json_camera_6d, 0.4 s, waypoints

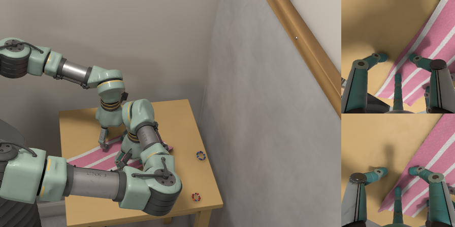R -105 169 1501, -7 70 71, -58 -61 55, 56, tips 0 -36 147, 32 18 147, -31 17 147. L -192 80 1582, -7 71 70, 99 -2 11, 55, tips 0 36 147, 31 -18 147, -31 -18 146. Camera 1204, 7 -70 -71
{"right": {"position": [-0.105, 0.169, 1.501], "rotation": [-0.812, 0.369, -0.451, -0.579, -0.607, 0.545], "gripper": 0.056, "thumb": [0.000, -0.036, 0.147], "index": [0.032, 0.018, 0.147], "middle": [-0.031, 0.017, 0.147]}, "left": {"position": [-0.192, 0.080, 1.582], "rotation": [-0.093, -0.708, 0.700, 0.993, -0.019, 0.113], "gripper": 0.055, "thumb": [0.000, 0.036, 0.147], "index": [0.031, -0.018, 0.147], "middle": [-0.031, -0.018, 0.146]}}

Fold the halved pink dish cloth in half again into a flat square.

{"right": {"position": [-0.108, 0.169, 1.505], "rotation": [-0.812, 0.368, -0.452, -0.579, -0.603, 0.549], "gripper": 0.041, "thumb": [0.000, -0.027, 0.147], "index": [0.024, 0.014, 0.147], "middle": [-0.025, 0.014, 0.147]}, "left": {"position": [-0.190, 0.085, 1.582], "rotation": [-0.092, -0.714, 0.694, 0.993, -0.014, 0.118], "gripper": 0.039, "thumb": [0.000, 0.027, 0.147], "index": [0.022, -0.013, 0.147], "middle": [-0.025, -0.014, 0.147]}}
